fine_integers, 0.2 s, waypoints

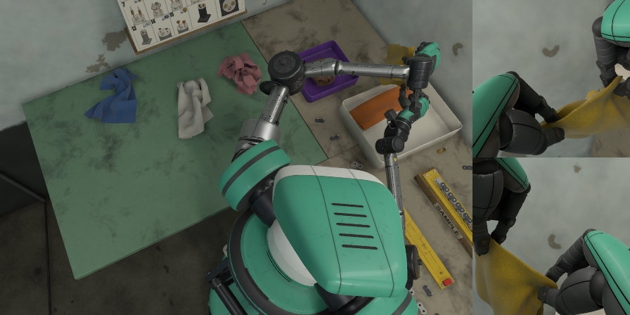R 635 181 1066, 58 77 -26, 80 -46 38, 0, tips 14 35 125, 17 51 125, 7 45 62, -10 43 56, -22 41 51. L 644 229 1145, 28 70 -66, -91 41 5, 0, tips 15 -38 125, 19 -53 126, 6 -45 63, -10 -43 56, -22 -42 51. Base. Camera -185 -25 2042, 23 31 -92, 80 -60 0
63501,18053,106613,-17824,-14102,-16795,0,1448,3529,12518,1671,5059,12536,665,4525,6248,-1000,4318,5589,-2174,4148,5119,64410,22887,114513,-12670,20061,6339,0,1504,-3802,12539,1891,-5294,12626,623,-4466,6272,-991,-4319,5609,-2184,-4200,5091,0,0,0

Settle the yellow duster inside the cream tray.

63498,18036,106599,-17916,-14223,-16675,0,1650,5098,12025,1873,3788,12077,667,4495,6310,-1012,4346,5564,-2112,4072,5151,64445,22802,114448,-12701,20142,6318,34,1595,-5429,11989,1931,-3808,12102,622,-4466,6361,-1002,-4343,5599,-2140,-4180,5131,-6,-9,-4
